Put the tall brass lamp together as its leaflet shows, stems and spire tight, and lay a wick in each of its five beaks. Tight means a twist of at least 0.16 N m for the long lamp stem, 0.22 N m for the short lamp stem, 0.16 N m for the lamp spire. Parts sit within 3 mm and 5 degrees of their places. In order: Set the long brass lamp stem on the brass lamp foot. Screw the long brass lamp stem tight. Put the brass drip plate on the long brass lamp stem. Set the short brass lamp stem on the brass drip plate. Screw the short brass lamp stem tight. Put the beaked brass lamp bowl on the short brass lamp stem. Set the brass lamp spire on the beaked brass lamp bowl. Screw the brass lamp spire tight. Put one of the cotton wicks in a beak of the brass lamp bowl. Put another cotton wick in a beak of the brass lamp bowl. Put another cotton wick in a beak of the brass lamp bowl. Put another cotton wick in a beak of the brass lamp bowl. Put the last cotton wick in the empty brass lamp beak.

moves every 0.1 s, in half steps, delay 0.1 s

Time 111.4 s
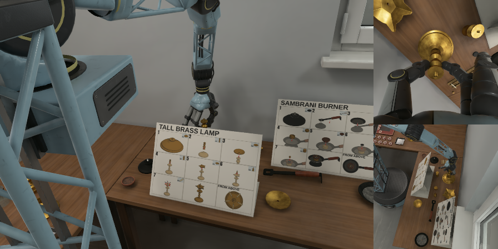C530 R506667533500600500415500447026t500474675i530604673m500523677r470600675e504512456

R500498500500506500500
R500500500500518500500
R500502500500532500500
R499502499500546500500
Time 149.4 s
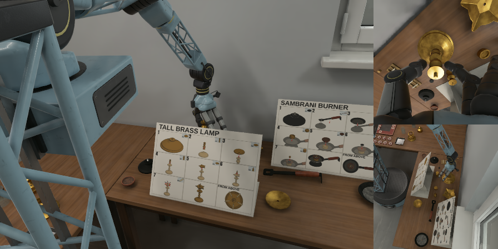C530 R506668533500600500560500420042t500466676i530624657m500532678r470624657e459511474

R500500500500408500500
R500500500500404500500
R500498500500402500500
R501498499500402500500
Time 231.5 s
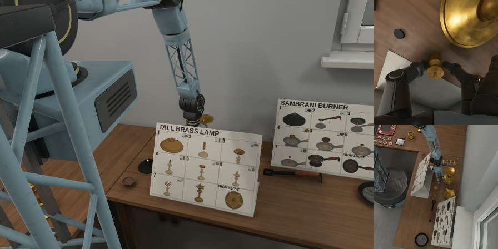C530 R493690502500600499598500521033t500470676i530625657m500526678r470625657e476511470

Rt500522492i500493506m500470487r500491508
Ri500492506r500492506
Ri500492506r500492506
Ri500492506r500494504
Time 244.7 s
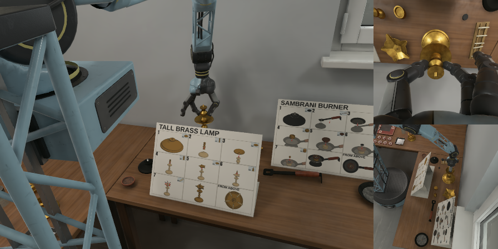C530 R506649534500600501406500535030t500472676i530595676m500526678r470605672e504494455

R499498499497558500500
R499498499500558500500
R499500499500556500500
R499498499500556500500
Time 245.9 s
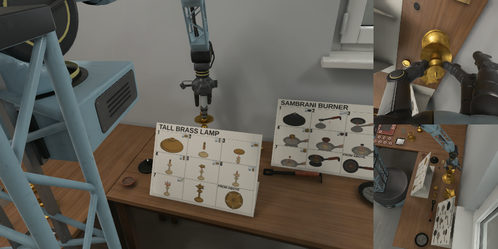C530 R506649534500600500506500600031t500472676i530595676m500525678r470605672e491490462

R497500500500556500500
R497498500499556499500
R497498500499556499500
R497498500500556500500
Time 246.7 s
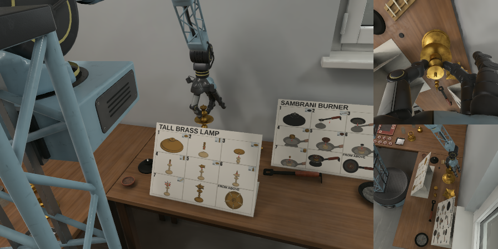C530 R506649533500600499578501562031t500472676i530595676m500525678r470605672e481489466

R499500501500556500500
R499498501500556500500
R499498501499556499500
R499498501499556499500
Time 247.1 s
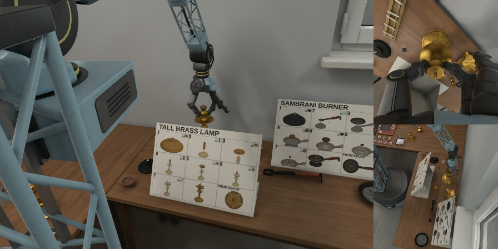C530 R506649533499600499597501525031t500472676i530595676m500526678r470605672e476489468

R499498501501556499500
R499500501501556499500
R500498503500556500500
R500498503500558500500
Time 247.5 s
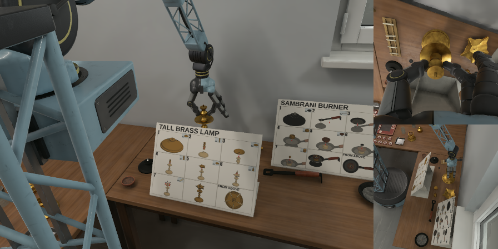C530 R506649533500600499599500483030t500472676i530595676m500526678r470605672e471489470

R500498503500558500500
R500498503499556499500
R501500501499556499500
R501500501501556499500
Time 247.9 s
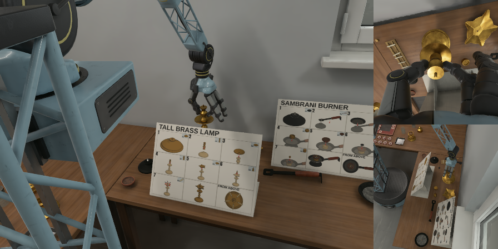C530 R506649533499600499583500444030t500472676i530595676m500526678r470605672e466491471

R501498501501556499500
R501498501500556500500
R501498501499554499500
R501498501499544499500
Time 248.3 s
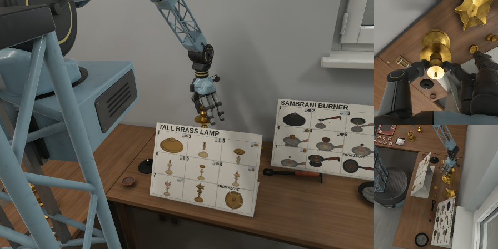C530 R506649533499600499553500415030t500472676i530595676m500526678r470605672e461492473

R501498501500532500500
R501500501501518499500
hold
hold
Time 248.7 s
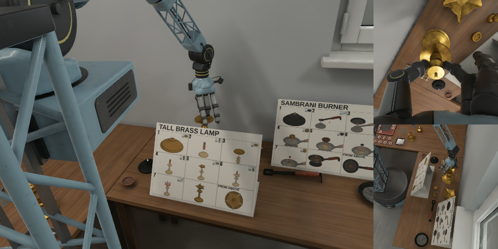C530 R506649533499600499529500404030t500472676i530595676m500526678r470605672e458493474

R500498500500500500500
hold
hold
hold
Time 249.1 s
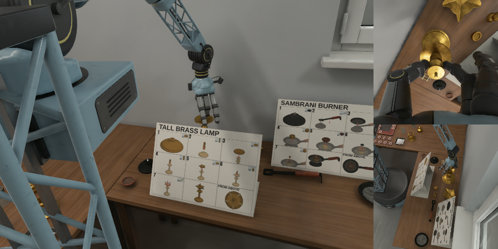C530 R506649533500600499529500404030t500472676i530595676m500526678r470605672e457493474

R500500500t500506498m500488496
Rt500503499m500495498r500501499
Rt500499500m500501500r500501500
Rr500501500
Rt500499500
Rt500499500m500501500
Rt500497500m500502500
Rt500493500i500507497m500505500r500505497
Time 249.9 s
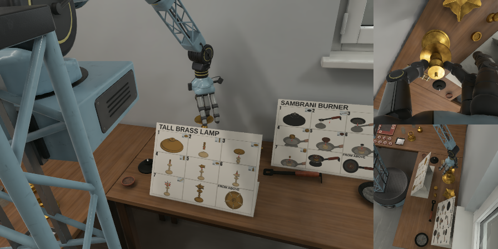C530 R506649533500600499529500404035t500471676i530595676m500529678r470605673e457493474

Rt500494500i500518490r500512491
Ri500520489r500509494
Rt500499500i500516489m500501500r500513490
R500502500500492500500i500512491r500510491
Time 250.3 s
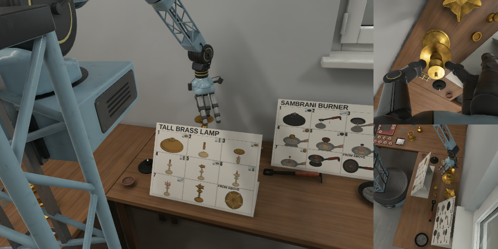C530 R506649533500600499529500404045t500465676i530613666m500533678r470614666e457493474

R503502500500484500500i500509493r500508493
R503502500500476500500r500505496
R500500500500470500500i500502498
R497500500500454500500
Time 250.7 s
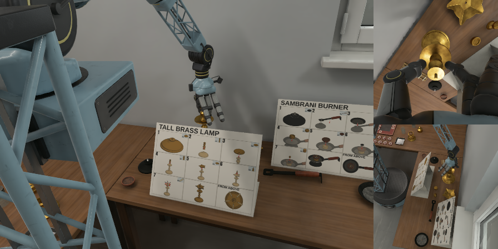C530 R506649533500600499542499409045t500465676i530623659m500533678r470622659e459493473

R500500500500436500500i500502498
R500500500500418503500i500503497
R503498500500406503500
R500498500500400500500
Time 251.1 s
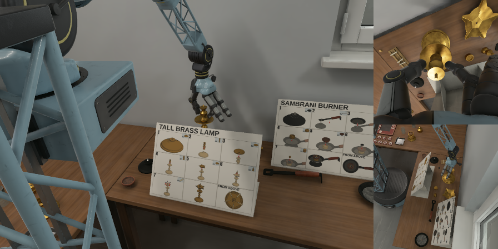C530 R506649533499600499581500441045t500465676i530622659m500533678r470625657e464492472

R500500500500398500500i500504496
R500500500501398501500
R501500499500396503500
R500500497499394501500
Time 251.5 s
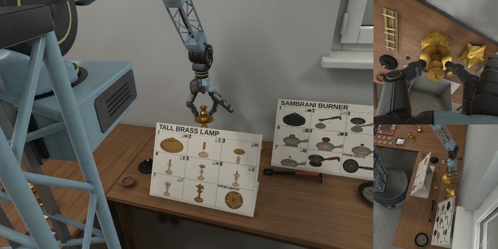C530 R506649534500600499599500513045t500465676i530622659m500533678r470625657e472490469

R499500499500394500500
R499498501501394501500
R500498500501394501500
R503500500500394500500
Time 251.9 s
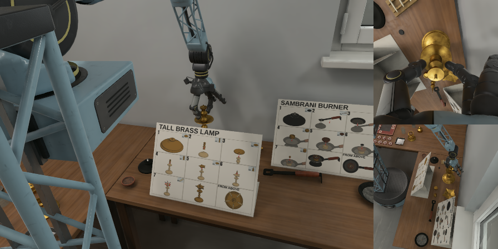C530 R506649534500600499560500580045t500465676i530622659m500533678r470625657e481489466

R500500500499396501500
R500500500499398501500
R501500499501400501500
R500502497501400501500
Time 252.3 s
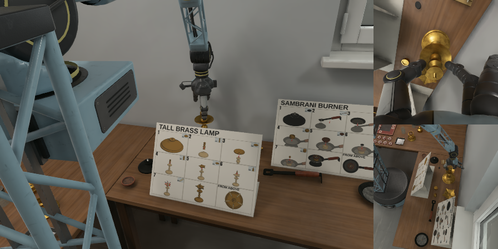C530 R506649534501600499487501599045t500465676i530622659m500533678r470625657e489490463

R499500499500400500500
R500500500500400500500e544516479
R501500501499400501500
R503500500500402503500
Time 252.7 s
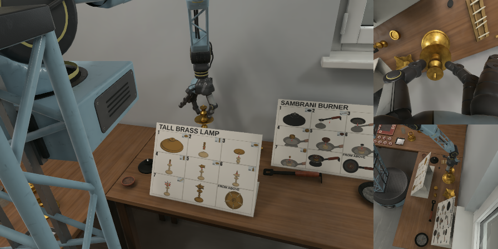C530 R506649534500600500423501564045t500465676i530622659m500533678r470625657e498492459

R500500500501406501500
R499500499501408501500
R499500499500408500500
R500500500500408500500
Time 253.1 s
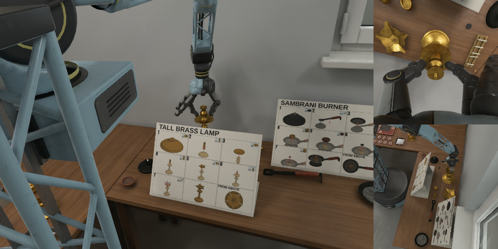C530 R506649533500600500400500499045t500465676i530622659m500533678r470625657e505496454

R499500501500412500500e534524477
R500500500501418501500
R503500500501434501500
R500500500500452500500
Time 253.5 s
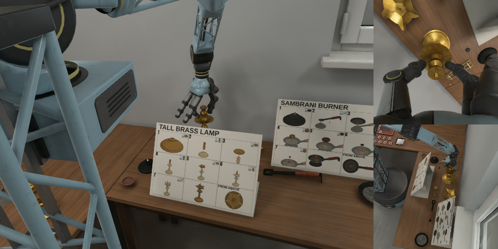C530 R506649533499600500420499440045t500465676i530622659m500533678r470625657e512500450

R497500500500472500500
R497500500500488500500
hold
hold
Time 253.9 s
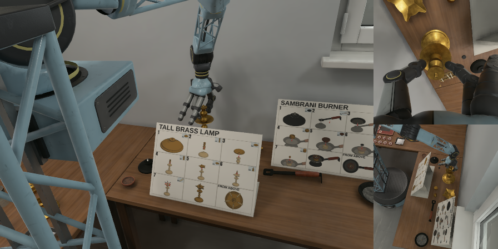C530 R506649533499600500433499426045t500465676i530622659m500533678r470625657e513502449

Rt500502500i500503497m500498500
Rt500505500m500495500
Rt500505500m500495500
Rt500505500i500503497m500495500
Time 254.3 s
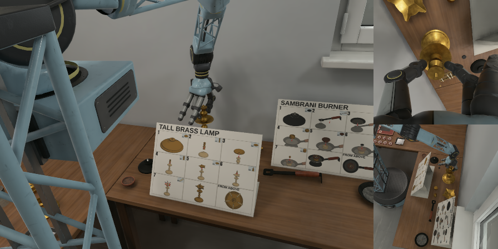C530 R506649533499600500433499426039t500467676i530621660m500530678r470625657e513502449

Rt500505500m500495500
Rt500505500m500495500
Rt500501499m500498499
Rt500503499i500502498m500494498r500497502
Rt500506498i500499501m500489497r500493506
Rt500508497i500495504m500488496r500493506
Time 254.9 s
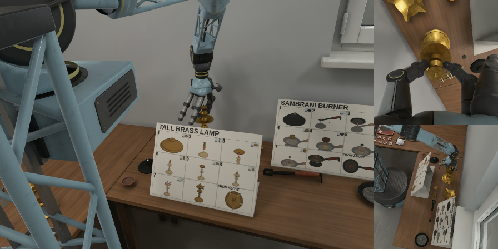C530 R506649533499600500432499426032t500471676i530620661m500527678r470623659e513502449

Rt500508498i500493505r500492506
R501498501500502500500i500492506m500488497r500492506
R500498500500512500500i500492505r500492506
R500498500500526500500i500492505m500488496r500492505
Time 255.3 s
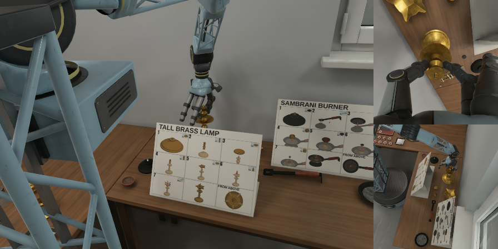C530 R506649534499600500431499427031t500472676i530612668m500526678r470613666e513502449

R500498500500546500500r500492505
R500498500500564500500i500494504r500492505
R500498500500580500500i500494503r500492504
R500498500500588500500e480484514
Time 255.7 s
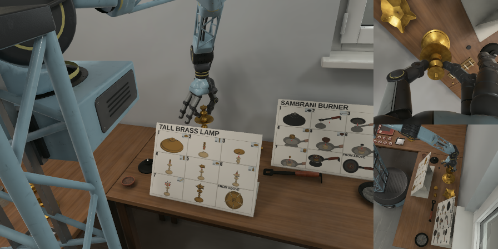C530 R506649534499600500409499458031t500472676i530603673m500526678r470603673e511500451

R500498500500590500500
R500498500499592499500i500497501r500495502
R500498500499594499500i500496502
R500498500500594500500
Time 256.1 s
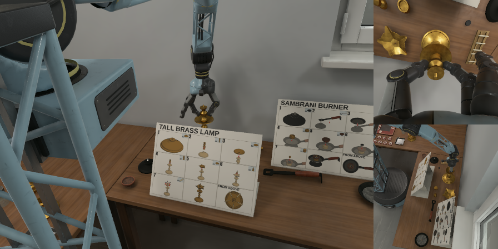C530 R506649534500600500403500524031t500472676i530598675m500526678r470596675e506496454

R500498500500594500500
R500498500500596500500
R499498499499598499500e470488516
R499498499499598499500
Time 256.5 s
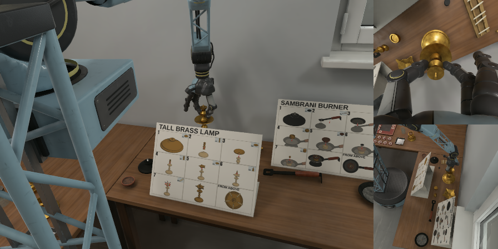C530 R506649534500600500442500582031t500472676i530596676m500526678r470595676e499493458

R500498500500600500500
R499498501500600500500
R497498500500600500500
R499498499500600500500
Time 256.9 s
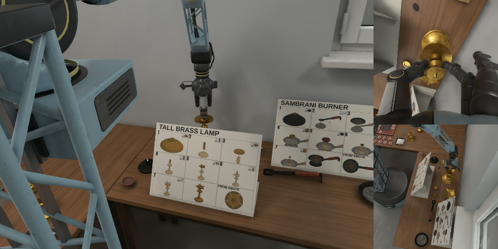C530 R506650534500600499512501599031t500472676i530596676m500526678r470594676e492491462

R497498500500600497500
R499498501499602499500
R499498501500602500500
R499498501500600500500
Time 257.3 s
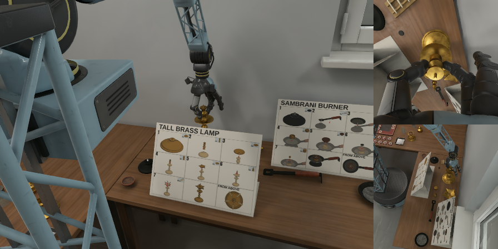C530 R506650533500600499577501564031t500472676i530596676m500526678r470594676e483490465

R500496500500600497500
R499498501500600497500
R499498501500600500500
R499498501500600500500
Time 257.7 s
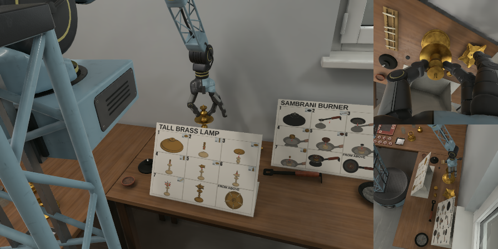C530 R506650533500600499600500495031t500472676i530596676m500526678r470594676e474490469

R500498500499600499500
R499496501500600497500
R499498501500596497500
R501498501500584500500
